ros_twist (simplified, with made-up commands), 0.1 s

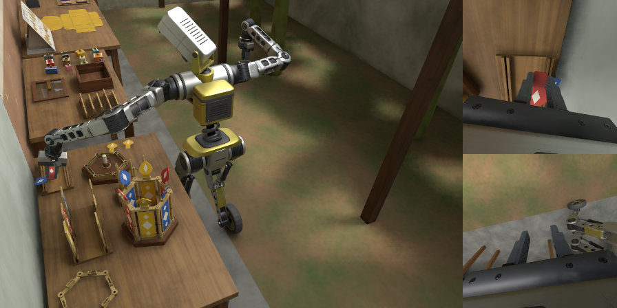R 345 -436 296, 0 0 -100, -100 9 0, 39. L 37 756 93, 5 28 -96, 19 94 28, 23. Base. Camera -1370 711 1233, 65 -42 -63, -50 -86 5

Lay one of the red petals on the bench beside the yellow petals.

right_twist: {linear: {x: 0.000, y: 0.000, z: 0.000}, angular: {x: 0.00, y: 0.00, z: 0.00}}
right_gripper: {position: 0.039}
left_twist: {linear: {x: 0.017, y: -0.018, z: 0.001}, angular: {x: 0.00, y: 0.00, z: 0.00}}
left_gripper: {position: 0.018}
cmd_vel: {linear: {x: 0.000, y: 0.000}, angular: {z: 0.00}}
